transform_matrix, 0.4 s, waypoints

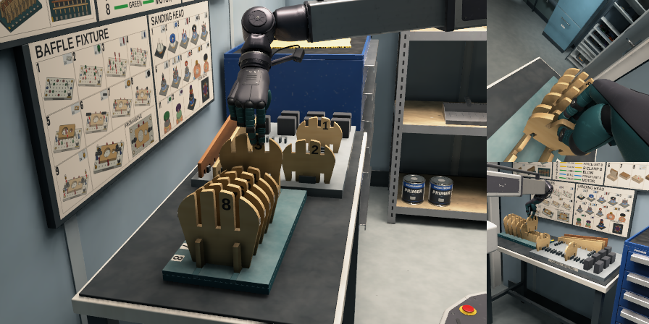R 758 228 189, 1 0 -100, 5 100 0, 4, tips 15 38 121, 23 56 122, 6 58 122, -8 29 64, -16 31 57. Base. Camera 625 1204 518, 16 -92 -36, -99 -15 -4
matrix: -0.999 0.046 0.006 0.758 0.046 0.999 -0.003 0.228 -0.006 -0.002 -1.000 0.189; gripper: 0.004; thumb: 0.015 0.038 0.121; index: 0.023 0.056 0.122; middle: 0.006 0.058 0.122; ring: -0.008 0.029 0.064; little: -0.016 0.031 0.057
base: 0.000 0.000 0.000

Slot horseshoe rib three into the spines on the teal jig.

matrix: -0.999 0.046 0.007 0.758 0.046 0.999 -0.001 0.231 -0.007 -0.001 -1.000 0.186; gripper: 0.000; thumb: 0.018 0.057 0.114; index: 0.022 0.047 0.119; middle: 0.006 0.049 0.118; ring: -0.008 0.029 0.063; little: -0.016 0.031 0.058
